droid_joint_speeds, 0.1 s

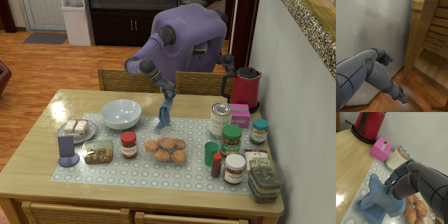R joints 54 71 -6 77 91 -87 -37, 543 -557 922, 6 3 -100, 85 52 7, 0, tips 16 29 106, 26 43 107, 7 43 107. L joints 4 10 -28 132 -1 -80 63, 419 81 666, 1 -54 -84, -92 -32 20, 83, tips 17 11 104, 26 -92 107, 7 -92 107. Torso joints 179. Camera 1559 -1418 1794, -62 52 -59, 64 77 0

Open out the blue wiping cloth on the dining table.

[-0.36, -0.27, 0.12, 0.08, 0.02, 0.46, -0.12, 1.00, 0.000, 0.000, 0.000, 0.000, 0.000, 0.000, 0.000, 0.000, 0.000, 0.00, 0.00, 0.00, 0.00, 0.00, 0.00, 0.00, 0.00, 0.000, 0.000, 0.000, 0.000, 0.000, 0.000, 0.000, 0.000, 0.000, 0.000]
